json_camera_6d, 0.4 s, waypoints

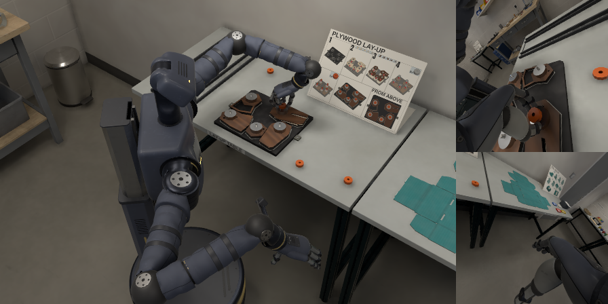R 191 308 1354, 4 69 72, 100 -9 3, 96, tips 15 -12 123, 21 106 124, 4 106 125, -13 107 122, -28 104 102. L 226 -198 1964, 4 69 72, 99 7 -12, 29, tips 14 -23 124, 23 -68 126, 5 -67 126, -10 -43 56, -22 -41 51. Base. Camera 1351, -4 -69 -72
{"right": {"position": [0.191, 0.308, 1.354], "rotation": [-0.082, -0.715, 0.695, 0.996, -0.088, 0.027], "gripper": 0.096, "thumb": [0.015, -0.012, 0.123], "index": [0.021, 0.106, 0.124], "middle": [0.004, 0.106, 0.125], "ring": [-0.013, 0.107, 0.122], "little": [-0.028, 0.104, 0.102]}, "left": {"position": [0.226, -0.198, 1.964], "rotation": [0.135, -0.719, 0.682, 0.990, 0.069, -0.123], "gripper": 0.029, "thumb": [0.014, -0.023, 0.124], "index": [0.023, -0.068, 0.126], "middle": [0.005, -0.067, 0.126], "ring": [-0.010, -0.043, 0.056], "little": [-0.022, -0.041, 0.051]}, "base": [0.000, 0.000, 0.000]}

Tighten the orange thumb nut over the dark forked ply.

{"right": {"position": [0.191, 0.308, 1.354], "rotation": [-0.082, -0.714, 0.695, 0.996, -0.088, 0.027], "gripper": 0.096, "thumb": [0.015, -0.012, 0.123], "index": [0.021, 0.106, 0.124], "middle": [0.004, 0.106, 0.125], "ring": [-0.013, 0.107, 0.122], "little": [-0.028, 0.104, 0.102]}, "left": {"position": [0.227, -0.198, 1.964], "rotation": [-0.654, -0.523, 0.546, 0.755, -0.495, 0.431], "gripper": 0.038, "thumb": [0.015, -0.021, 0.124], "index": [0.023, -0.074, 0.126], "middle": [0.006, -0.073, 0.126], "ring": [-0.010, -0.041, 0.060], "little": [-0.022, -0.040, 0.055]}, "base": [0.000, 0.000, 0.000]}
